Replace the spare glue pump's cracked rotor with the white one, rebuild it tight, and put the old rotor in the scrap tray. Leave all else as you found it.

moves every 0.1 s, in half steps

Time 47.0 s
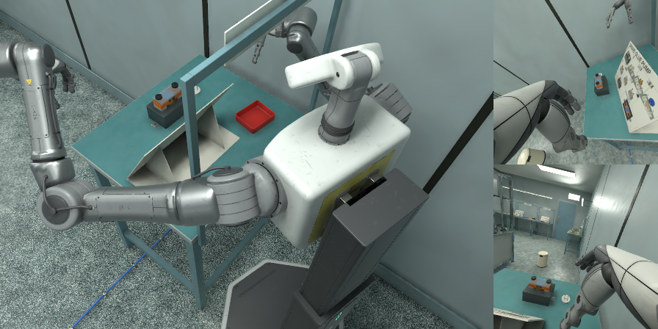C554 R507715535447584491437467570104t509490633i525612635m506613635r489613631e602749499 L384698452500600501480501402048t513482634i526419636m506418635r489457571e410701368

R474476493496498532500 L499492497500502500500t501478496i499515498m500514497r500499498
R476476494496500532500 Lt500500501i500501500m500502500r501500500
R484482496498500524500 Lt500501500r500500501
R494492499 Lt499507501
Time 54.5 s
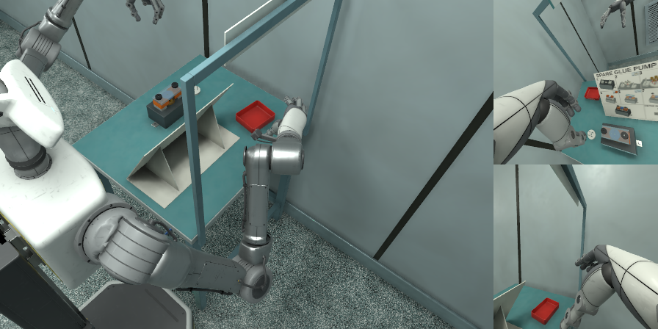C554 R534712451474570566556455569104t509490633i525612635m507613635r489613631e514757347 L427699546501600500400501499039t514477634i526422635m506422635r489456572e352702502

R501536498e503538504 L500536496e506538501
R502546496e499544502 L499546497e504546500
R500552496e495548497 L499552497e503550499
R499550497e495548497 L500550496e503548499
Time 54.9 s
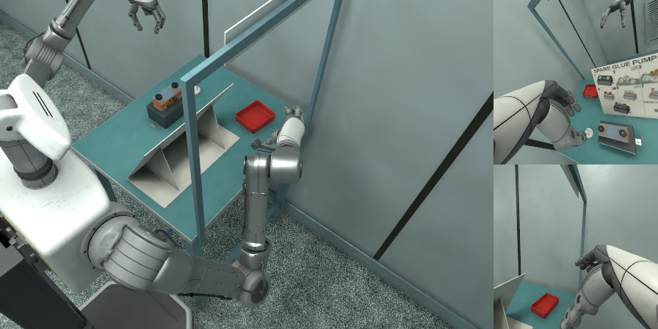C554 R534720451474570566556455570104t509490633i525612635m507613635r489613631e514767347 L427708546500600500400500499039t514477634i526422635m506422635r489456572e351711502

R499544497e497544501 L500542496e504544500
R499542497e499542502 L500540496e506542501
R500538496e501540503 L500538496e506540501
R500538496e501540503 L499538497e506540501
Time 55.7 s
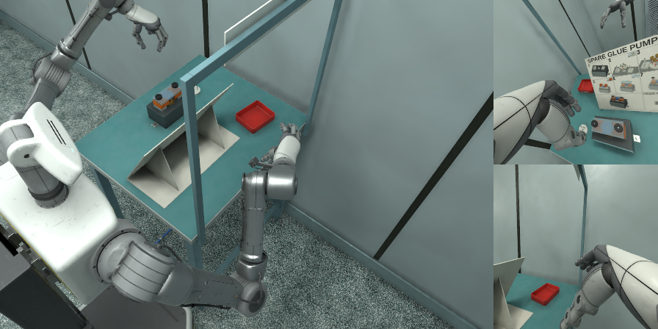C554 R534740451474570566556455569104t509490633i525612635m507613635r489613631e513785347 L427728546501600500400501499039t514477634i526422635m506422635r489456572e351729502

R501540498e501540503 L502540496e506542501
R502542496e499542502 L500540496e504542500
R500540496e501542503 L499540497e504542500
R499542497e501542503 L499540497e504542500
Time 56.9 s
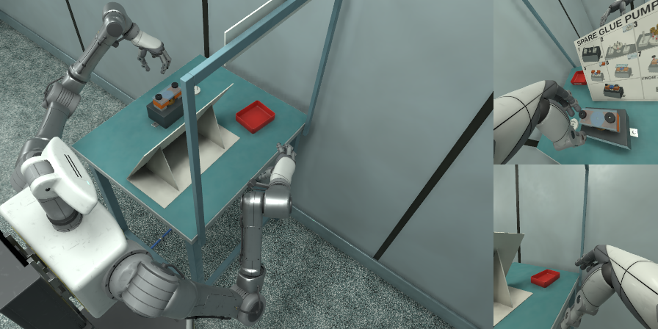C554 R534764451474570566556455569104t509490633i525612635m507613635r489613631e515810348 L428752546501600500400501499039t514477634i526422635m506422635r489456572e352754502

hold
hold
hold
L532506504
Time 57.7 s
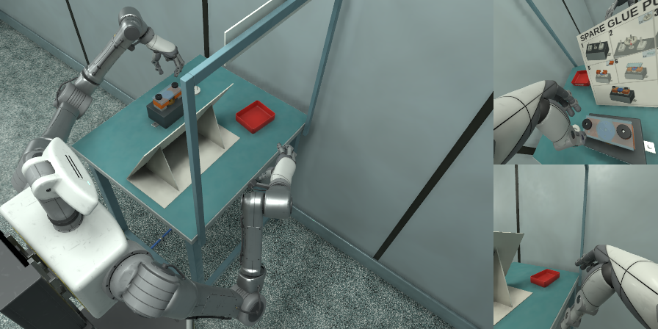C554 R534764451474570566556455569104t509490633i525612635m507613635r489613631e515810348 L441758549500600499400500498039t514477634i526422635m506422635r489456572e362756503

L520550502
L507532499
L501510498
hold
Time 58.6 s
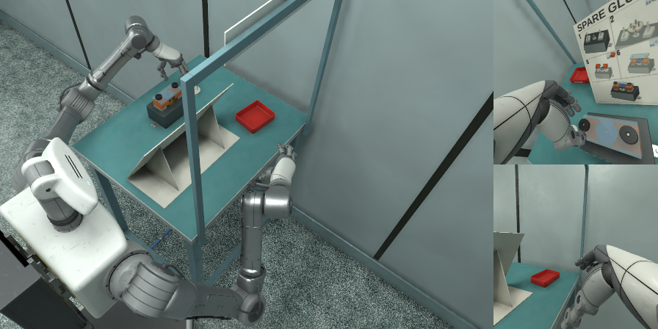C554 R534764450474570567557455569104t509490633i525612635m507613635r489613631e515810347 L443765549500600500400500497040t514477634i526422635m506422635r489456572e362760502

L460498498500494500500 B504500487
L451498498500494500500 B505500484
L448498499500494500500 B505500483
L451498498499494502500 B505500484
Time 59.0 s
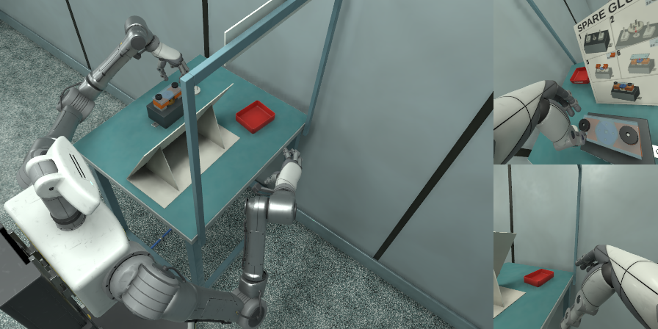C554 R540764446477570568560455567104t509490633i525612635m507613635r489613631e515810344 L443765549500600500400500497040t514477634i526422635m506422635r489456572e361761504

L460498498499496502500 B504500486
L476498498500498500500 B503500491
L489498496500498500500
hold
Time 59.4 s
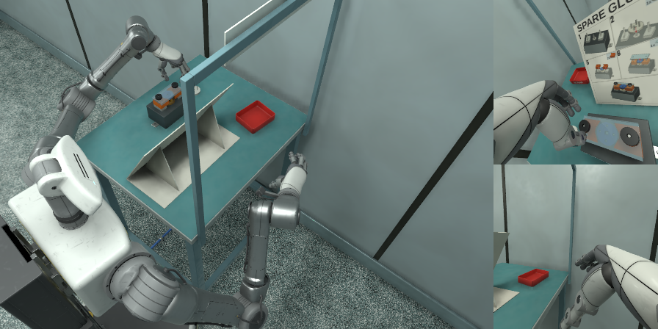C554 R543764443479570568561455565104t509490633i525612635m507613635r489613631e516810341 L443765549500600500400500497040t514477634i526422635m506422635r489456572e361762505

hold
hold
L501498498
hold
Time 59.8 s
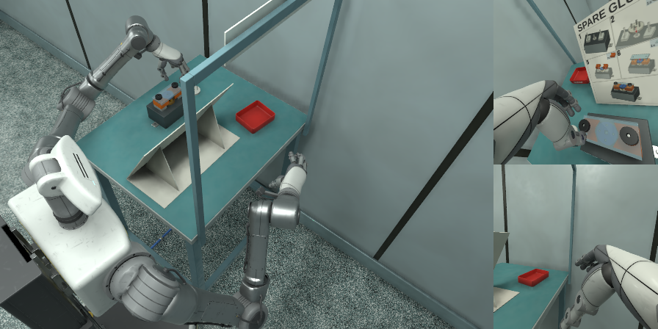C554 R543764443479570568561455565104t509490633i525612635m507613635r489613631e516810341 L443765549500600500400500497040t514477634i526422635m506422635r489456572e361762505

hold
L499512497500504500500
L501526498500506500500
L501528498
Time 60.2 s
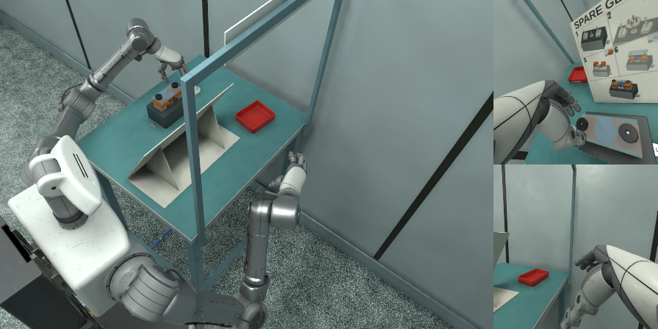C554 R543764443479570568561455565104t509490633i525612635m507613635r489613631e516810341 L443768549500600500400500499040t514477634i526422635m506422635r489456572e361763505

L499522497501502498500
L499516497
L499514497
hold
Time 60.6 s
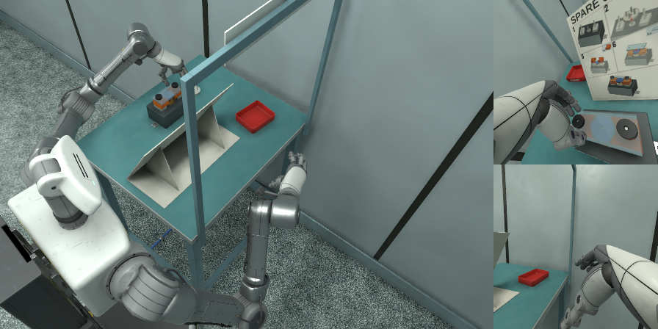C554 R543764443479570568561455565104t509490633i525612635m507613635r489613631e516810341 L443773549501600500400501500040t514477634i526422635m506422635r489456572e360766504

hold
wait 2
L499496497t500498500i500502500m500502500
L499494497t501495500i500505500m500505500
Li500505500
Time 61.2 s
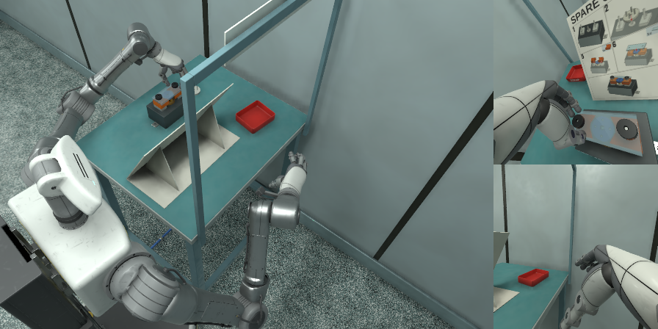C554 R543764443479570568561455565104t509490633i525612635m507613635r489613631e516810341 L443773549500600500400500500035t514475634i526424636m506424635r489456572e360765504

L497494496502492501500t501496500i500505500m500505500
L497496496501454503500t500497500i500505500m500505500
L499498497499414502500t500497500i500505500m500505500
L500498496501394498500t500497500i500506500m500505500e498534487
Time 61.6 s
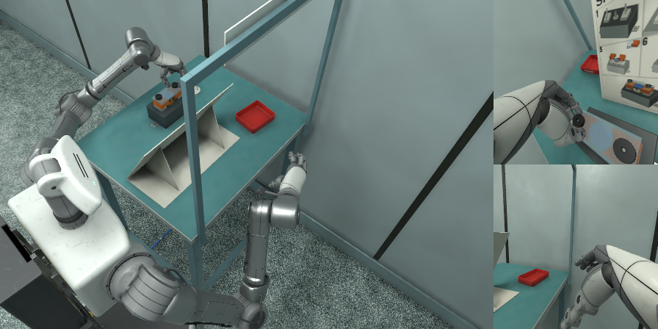C554 R543764443479570568561455565104t509490633i525612635m507613635r489613631e516810341 L443772549499600499405499468025t515471634i526430636m506430636r489456572e357768503

L502498496503388499500t500497501i500501500m501500500
L501498498502388501500t501497500m500500499
L499498497502388501500t501496500
L500498496502388501500t501494499i499505499m500504499r500500499e553474515
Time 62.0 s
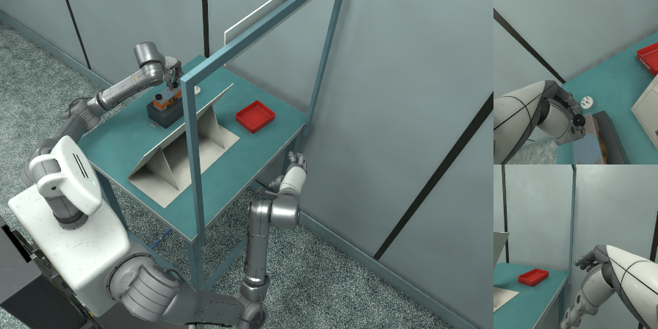C554 R543764443479570568561455565104t509490633i525612635m507613635r489613631e516810341 L443772549501600499468499405022t515468634i526430636m507430635r489456572e364773501

L505496496501388503500t502483495i498511497m500509497r500500497e538428530
L504494497501396503500t503473490i497516495m499515494e515368543
L502496496501406503500t503471488i497516494m499516493r500500497e507326541
L499496497499406502500t503471488i498516494m500516493r500500497e524308527
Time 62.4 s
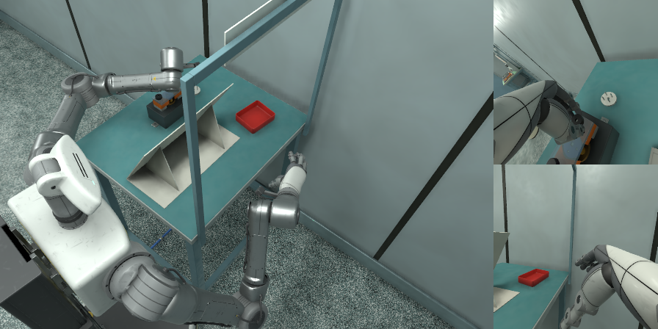C554 R542764443479570568561455565104t509490633i525612635m507613635r489613631e516810341 L444773549500600500533500405017t516465634i526433635m506432635r489456569e368748509

Re501498503 L496496498498400499500t502472488r500500497e556322510
L496494500500414500500t502473489r500500497e564374499
L496494500500454500500t502472489r500499497
L496494498t502472489r500499497
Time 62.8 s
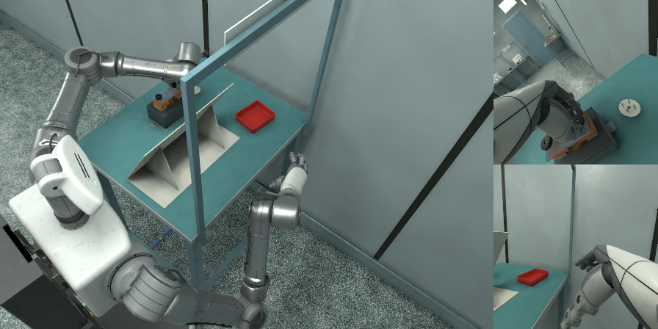C554 R543765443479570568561455565104t509490633i525612635m507613635r489613631e516810341 L443773549500600500579500438016t516466634i527434635m507433635r489456564e377722510

Lt503471489i496515495r500499497
L496494498500500500500t503471488r500499497
Lt503470488
Lt503470488r500499499
Lt503470488r500499499
Lt503470488
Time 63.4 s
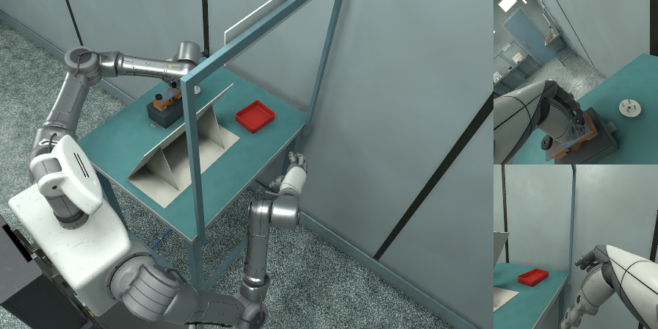C554 R543764443479570568561455565104t509490633i525612635m507613635r489613631e516810341 L443772549500600500579500439017t516466634i527434635m507433635r489454560e378722510

L497498496t503470488
Lt503470488
L499496497500500500500t503470488
Lt503470488
Lt502480493i498510496m499510496
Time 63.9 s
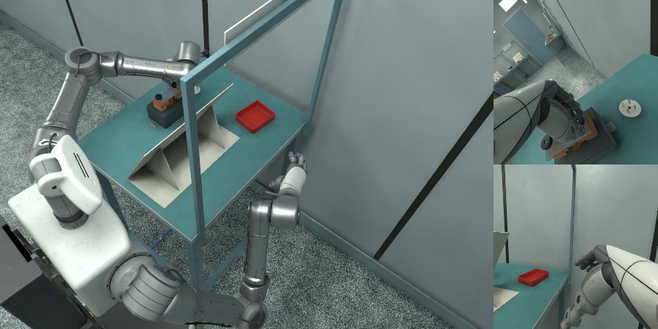C554 R543764443479570568561455565104t509490633i525612635m507613635r489613631e516810341 L443772549500600500579500439017t516466634i527434635m507433635r489454560e378722510

L496496498500504500500t500495499i499502499m500502499e503492499
L496494498t500501500i500499500m500499500e501486498
L496494498500504500500e501486498
L497496496500506500500i500499500m500499500e501486498
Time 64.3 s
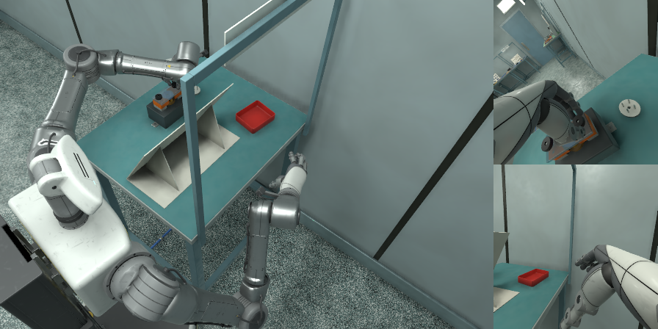C554 R543764443479570568561455565104t509490633i525612635m507613635r489613631e516810341 L443772549500600500577500437021t515469634i527433636m507431635r489454560e377719509

L499496497500516500500t500500499i500499500e495480497
L499496497500532500500t500502500i500496500m500497500
L499496497500564500500t499506500i499492500m500493500r500502504
L496498498501592498500t499508500i499492500m500492500r500501506
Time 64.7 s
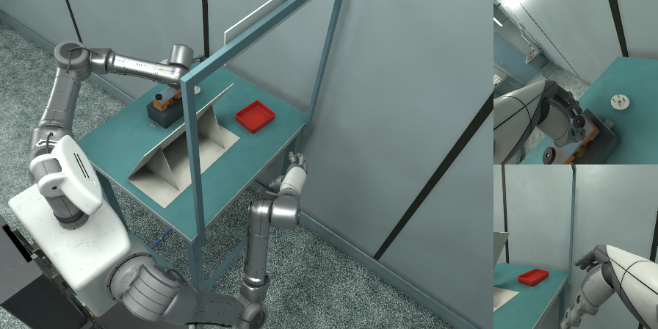C554 R543764443478570568561455565104t509490633i525612635m507613635r489613631e516810341 L443772549499600500551500414031t515473634i526426636m507426635r489455562e371716509

L496498498501606498500t499505500m500495500r500501507
L497498496499608497500t500501500r500501506e405490482
L499498497499608497500r500501505
L499498497499608497500
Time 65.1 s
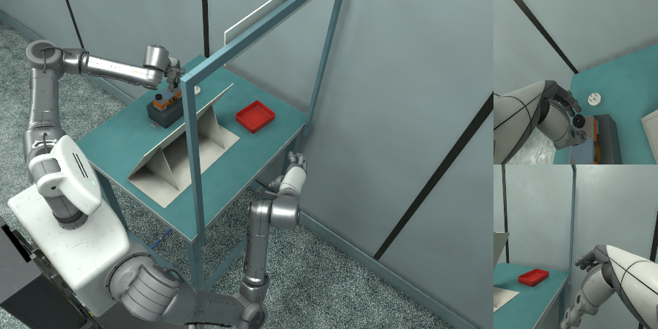C554 R543764443479570568561455565104t509490633i525612635m507613635r489613631e516810341 L443772549498600500475499403037t514476634i526423636m507423635r489456570e351714506

L499496497499608497500
L499496497500604496500
L500494500500598496500e473488487
L500496500499592497500
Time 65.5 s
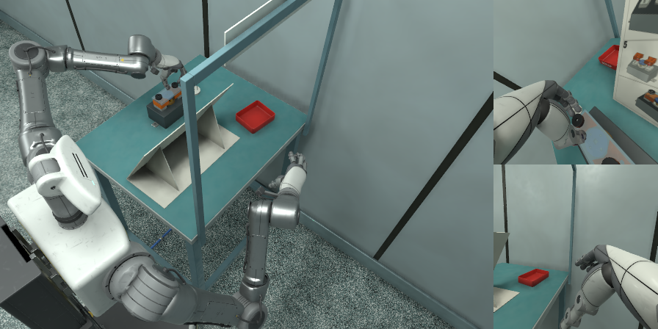C554 R543764443479570568561455565104t509490633i525612635m507613635r489613631e516810341 L443772549498600500416499446037t514476634i526423636m507423635r489456571e340713502

L500496500499590497500r500500501
L500496500499590497500
L492494486499572497500e518526512
L478494465499538497500
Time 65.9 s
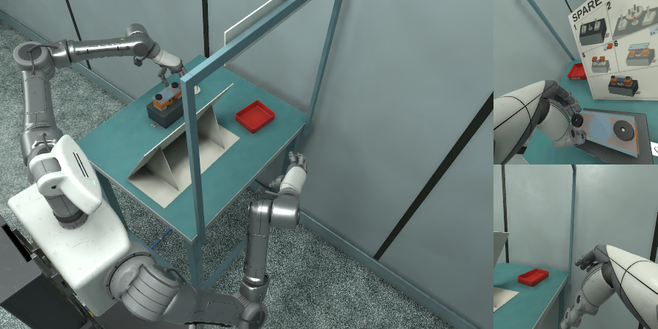C554 R543764443479570568561455565104t509490633i525612635m507613635r489613631e516810341 L442772548500600501400500499037t514476634i526423636m507423635r489456572e343715503

L469496469
L478494499
L488498526m499508499
L492500539m498512498
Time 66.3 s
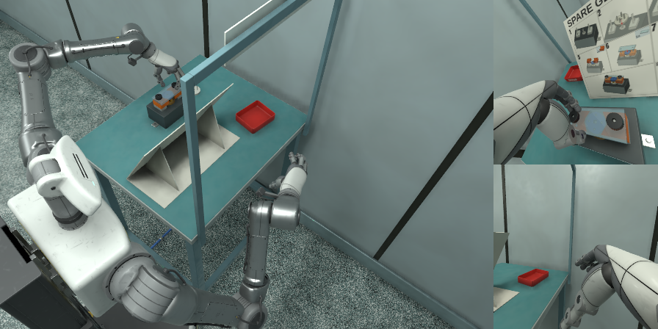C554 R543764442479570568561455565104t509490633i525612635m507613635r489613631e516810341 L439772548500600500400500501042t514476634i527420636m508414637r489456572e340715502

L492500544m498515497
L492500544i498506499m499514496
L503500531i497511499m500505499
L526500512i497514498m500497501
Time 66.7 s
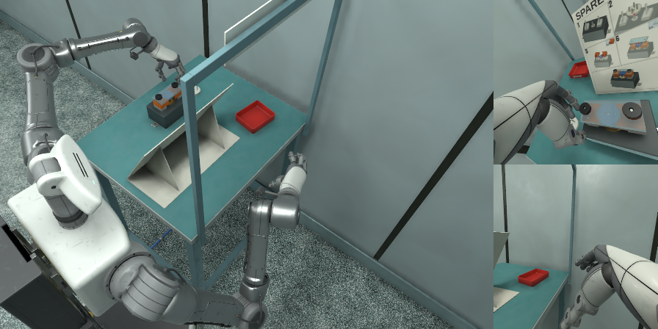C554 R543764443479570568561455565104t509490633i525612635m507613635r489613631e516810341 L439772556500600500400500500035t514476634i526422636m506428634r489456572e345717504

L540498490i498510498m501495501
L542498473i500501500
L533496461i501497501
L517496452i501496501
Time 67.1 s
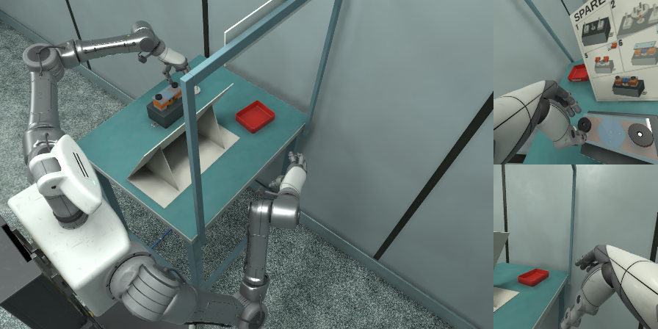C554 R543764443479570568561455565104t509490633i525612635m507613635r489613631e515810341 L447772551500600500400500500039t514480635i525425635m507423635r489456572e348718506

L497496451
L480496457t501494499
L467496473t501494499e467484484
L458498489t500498500e471488486
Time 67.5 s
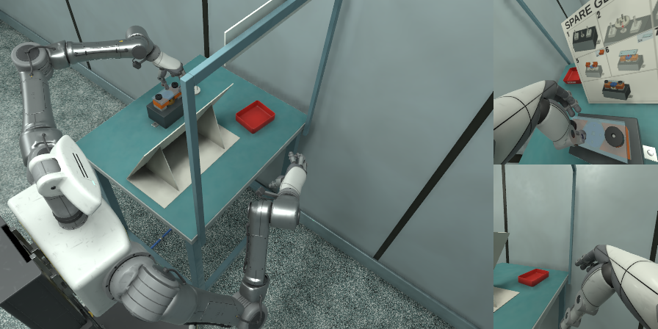C554 R543764442479570568561455565104t509490633i525612635m507613635r489613631e516810341 L442772544500600501400500500035t514475634i525423635m507423635r489456572e342715503

L464498508t500500501
L477500521t500501500
L488498534m499503500
L492500544m498508499
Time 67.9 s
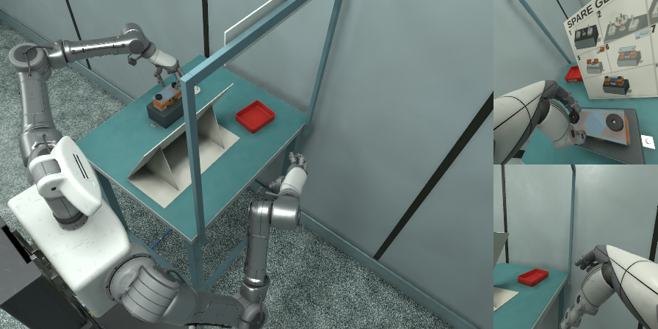C554 R543764442479570568561455565104t509490633i525612635m507613635r489613631e516810341 L439771548501600500400501501042t514475634i526421636m508414637r489456572e340715502

L491502545m497512498
L492502544m498512497
L503502531i498511499m499506499
L526502512i498513498m501499500
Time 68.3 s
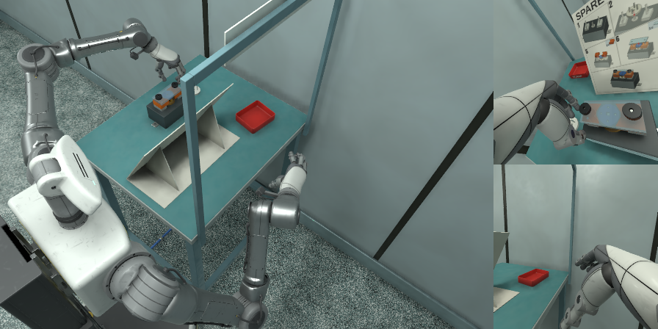C554 R543764443479570568561455565104t509490633i525612635m507613635r489613631e516810341 L439772556500600500400500500035t514475634i526422636m506427634r489456572e345717504

L539498492i499510498m501497501
L542496473i500501500m501496501
L533494461i500497501
L517496452m500499500e495490497
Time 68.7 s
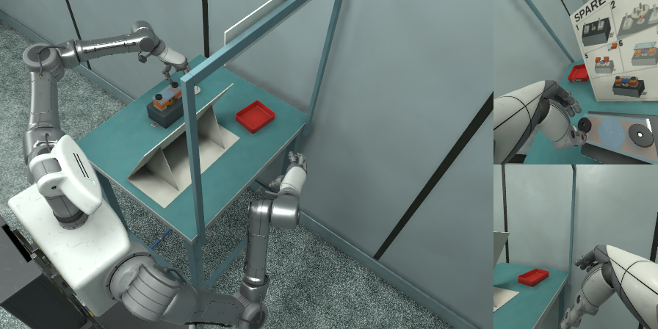C554 R543764443479570568561455565104t509490633i525612635m507613635r489613631e516810341 L447772551500600500400500500040t514480634i525425635m507423635r489456572e348718506

L496498452
L478498456t501493500
L468498471t501493500
L460496490t500498500
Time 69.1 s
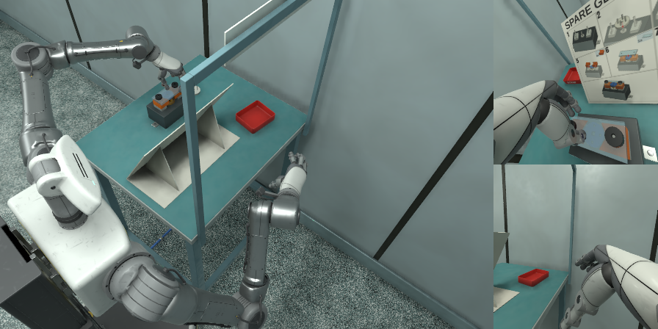C554 R543764442479570568561455565104t509490633i525612635m507613635r489613631e515810341 L442772544500600501400500500035t514474634i525424635m507423635r489456572e342715503

L464498508t500501500
L476498523
L488500534
L490500543m498509499
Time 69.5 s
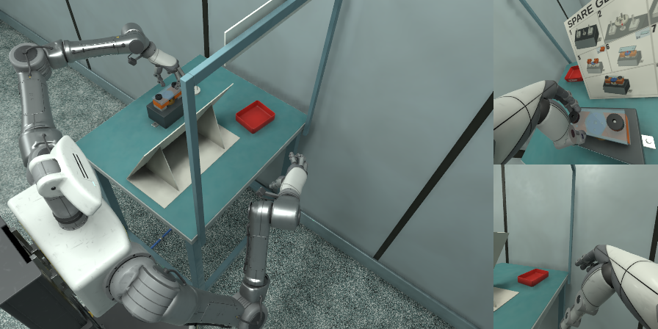C554 R543764442479570568561455565104t509490633i525612635m507613635r489613631e516810341 L439771548501600500400501501042t514476634i526421636m508414637r489456572e340715502

L492500544m498512498
L492502544m499512497
L503502531i498511499m500505499
L524500511i498513498m500499500
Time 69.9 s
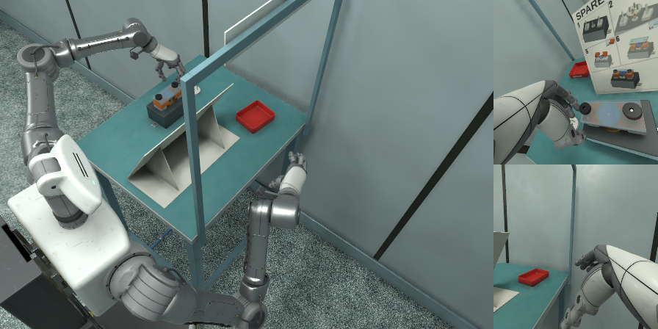C554 R543764443479570568561455565104t509490633i525612635m507613635r489613631e516810341 L439772556500600500400500500035t514476634i525422636m506427634r489456572e345717504

L540496490i499509499m500497501e532498508
L544496474i500501500m500497501
L533496461i501497501
L517498452
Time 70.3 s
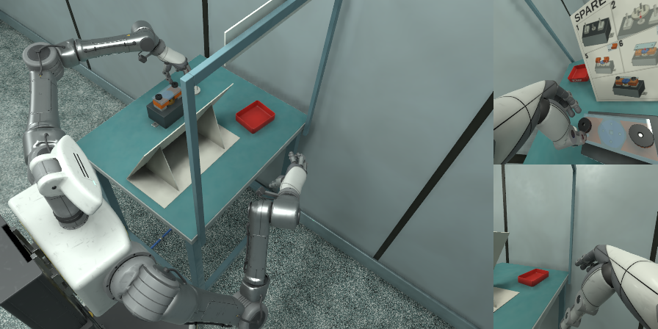C554 R543764443479570568561455565104t509490633i525612635m507613635r489613631e516810341 L447772551500600500400500500040t514480635i525425635m506423636r489456572e348717506

L496498452
L480496457t501493500i500499500
L478496470t501493499
L485498485t500498500
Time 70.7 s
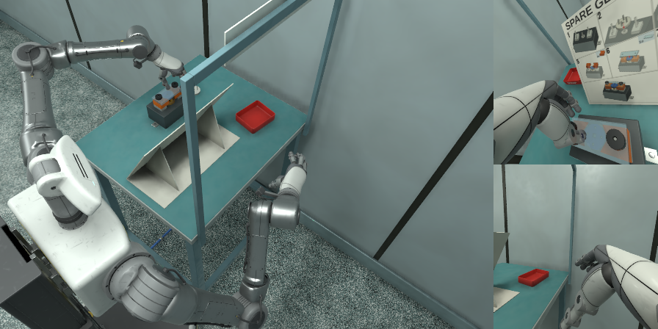C554 R543764442479570568561455565104t509490633i525612635m507613635r489613631e516810341 L444771544500600501400500500036t514475634i526423636m506423636r489456572e342715503

hold
Lt500501500
Lt500501500
L489496499
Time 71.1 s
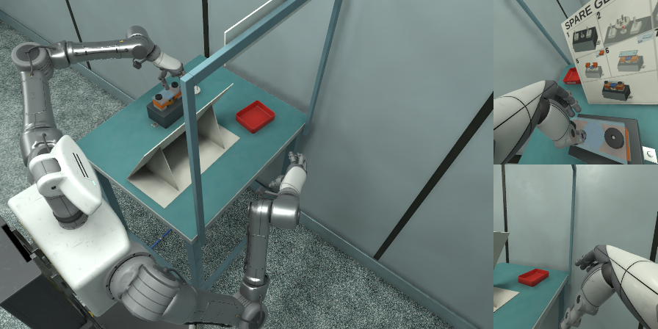C554 R543764443479570568561455565104t509490633i525612635m507613635r489613631e516810341 L443772544500600500400500500036t514475634i526423636m506423636r489456572e342715503

L472496501
L467496509
L477498521
L488500534
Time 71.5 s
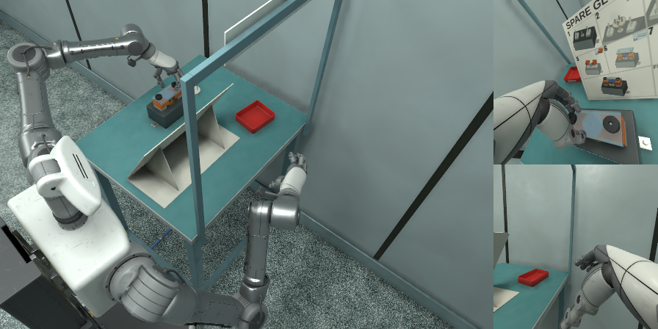C554 R543764442479570568561455565104t509490633i525612635m507613635r489613631e516810341 L439771546501600500400501501041t514475634i526423636m508414637r489456572e339715502

L493500542m499510498
L492500544m499513497
L492500544i498506499m499512496
L503500531i497511499m500504499
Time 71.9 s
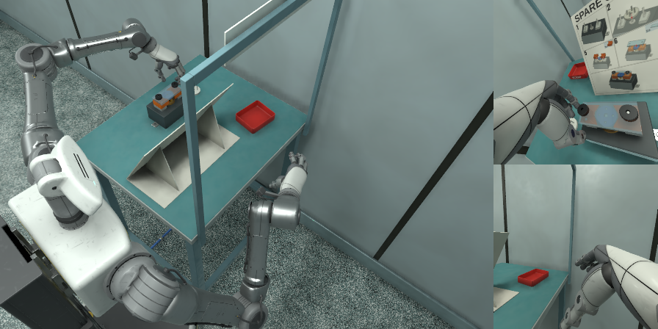C554 R543764443479570568561455565104t509490633i525612635m507613635r489613631e516810341 L439771555500600500400500501038t514476634i526416636m506427634r489456572e344717504

L524500511i498513499m500498501e534502512
L539498487i499509499
L545496472i500500499m500497501
L533498461i501497500
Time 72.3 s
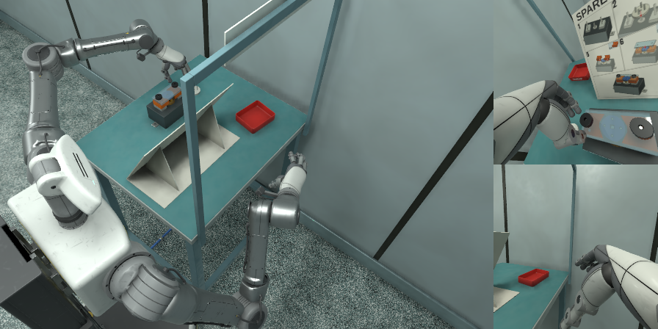C554 R543764443479570568561455565104t509490633i525612635m507613635r489613631e515810341 L445772554500600500400500500034t514476634i525427635m507424635r489456572e348717506

L516496454
L497496451i500498501
L481496455t501494499
L468498471t501494499
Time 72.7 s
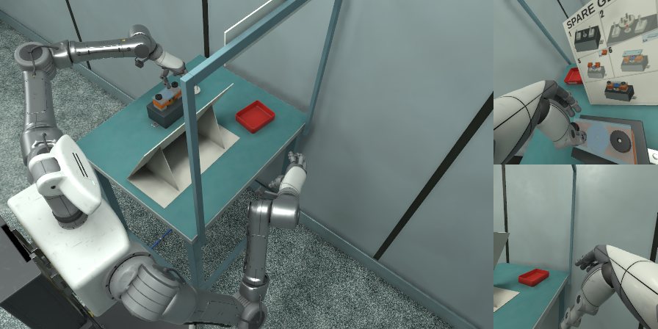C554 R543764443479570568561455565104t509490633i525612635m507613635r489613631e516810341 L444771544500600501400500500037t514476634i525423636m507423636r489456572e344715504

L457498490t500498500
L461498508
L479498522t500501500
L488500534
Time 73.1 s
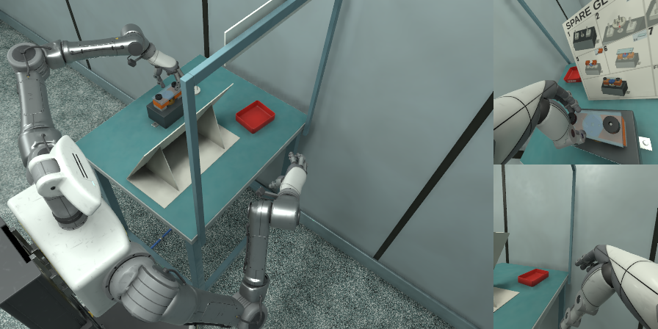C554 R543764442479570568561455565104t509490633i525612635m507613635r489613631e516810341 L439771545501600500400501501040t514475634i525423636m508416637r489456572e339715502

L490500543m498509498
L492500544m498512497
L492500544i499506499m499512497e530504512
L503500531i498511498
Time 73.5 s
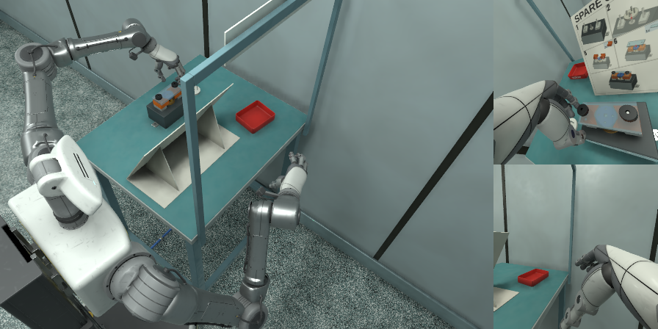C554 R543764443479570568561455565104t509490633i525612635m507613635r489613631e516810341 L438771555500600500400500501039t514476634i527416636m506426634r489456572e344716504

L526500512i498513498m501499500
L540498490i499510498m501497501
L542496473i500501500m500497501
L533496461i500497501m500498501
